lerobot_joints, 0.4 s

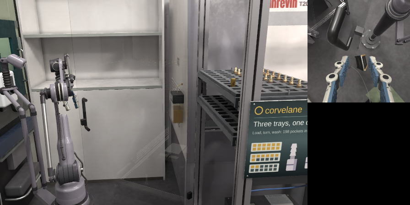R joints -62 25 75 -13 112 -34, 241 347 1183, 1 -43 -90, -100 -5 2, 43. Camera -420 -820 1553, 72 64 -27, 66 -75 -2
{"j1.pos": -61.9, "j2.pos": 24.7, "j3.pos": 75.3, "j4.pos": -13.0, "j5.pos": 112.2, "j6.pos": -33.8, "grip.pos": 40}

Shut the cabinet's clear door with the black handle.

{"j1.pos": -59.9, "j2.pos": 27.2, "j3.pos": 76.2, "j4.pos": -18.5, "j5.pos": 112.1, "j6.pos": -41.9, "grip.pos": 40}
